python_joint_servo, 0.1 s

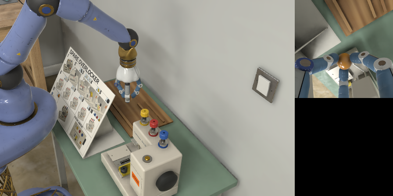R joints 64 28 41 111 -24 49 64, 425 -216 219, 1 0 -100, 27 -96 1, 22, tips 0 -19 146, 18 10 146, -16 9 146. Torso joints 573. Base. Camera -288 -1024 1037, 57 56 -61, 72 -69 4
arm.servo_j([1.109, 0.491, 0.710, 1.945, -0.421, 0.848, 1.126])
arm.gripper.move(0.022)
arm.move_thumb(0.000, -0.019, 0.146)
arm.move_index(0.018, 0.010, 0.146)
arm.move_middle(-0.016, 0.009, 0.146)
torso.move(0.573)
base.move(0.000, 0.000, 0.000)

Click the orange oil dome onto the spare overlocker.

arm.servo_j([1.253, 0.436, 0.753, 1.917, -0.369, 0.931, 0.904])
arm.gripper.move(0.007)
arm.move_thumb(0.000, -0.011, 0.143)
arm.move_index(0.007, 0.005, 0.141)
arm.move_middle(-0.005, 0.003, 0.141)
torso.move(0.572)
